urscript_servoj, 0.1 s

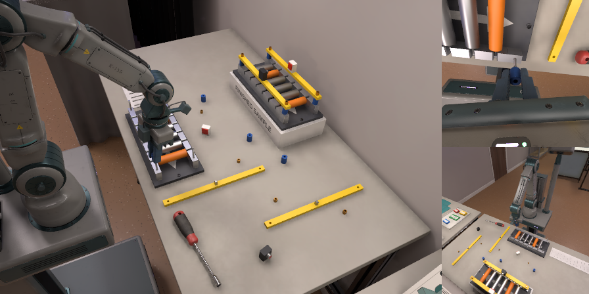R joints 0 3 1 135 -3 52 -10, 344 -6 105, -16 -4 -99, 23 -97 0, 17. Torso joints 479. Base. Camera 234 -697 843, 29 63 -72, 91 -41 1
servoj([0.0067, 0.0470, 0.0174, 2.3515, -0.0522, 0.9084, -0.1825])
rq_move(216)
set_torso([0.479])
set_base([0.000, 0.000, 0.0000])

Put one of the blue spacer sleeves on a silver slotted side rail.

servoj([0.0077, 0.0836, 0.0158, 2.3740, -0.0560, 0.8501, -0.1801])
rq_move(255)
set_base([0.000, 0.000, 0.0005])
